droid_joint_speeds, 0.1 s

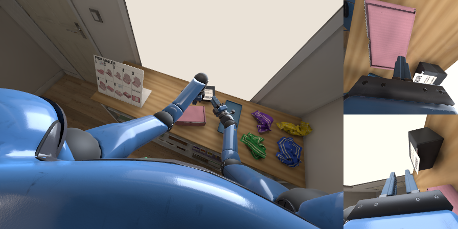R joints 8 12 58 -72 44 -25, 664 -149 132, 84 55 -4, -5 -1 -100, 26. L joints -25 37 59 0 -97 -55, 597 -23 141, 0 0 -100, 98 18 0, 0. Torso joints 807. Camera 93 15 874, 45 11 -88, 24 -97 0

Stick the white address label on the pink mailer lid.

[0.00, -0.05, 0.18, -0.13, -0.04, 0.18, 0.73, 0.00, 0.01, 0.18, 0.00, -0.19, 0.00, 1.00, -0.063]
